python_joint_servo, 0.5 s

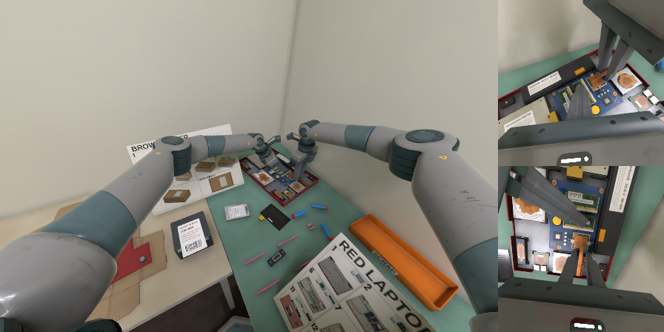R joints 91 16 -111 58 -79 73 -5, 765 -143 38, 1 -1 -100, 72 -70 1, 22. L joints 80 11 -99 56 -71 39 -33, 811 -73 38, 26 -59 -76, -92 -40 0, 0. Torso joints 687. Base. Head 8 41. Camera 142 12 621, 75 11 -65, 15 -99 0
right.servo_j([1.580, 0.276, -1.934, 1.017, -1.381, 1.267, -0.087])
right.gripper.move(0.022)
left.servo_j([1.402, 0.197, -1.736, 0.981, -1.231, 0.676, -0.575])
left.gripper.move(0.000)
torso.move(0.687)
base.move(0.000, 0.000, 0.000)
head.move(0.148, 0.707)

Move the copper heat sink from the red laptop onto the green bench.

right.servo_j([1.569, 0.273, -1.929, 0.998, -1.375, 1.264, -0.103])
left.servo_j([1.389, 0.188, -1.732, 0.961, -1.230, 0.676, -0.591])
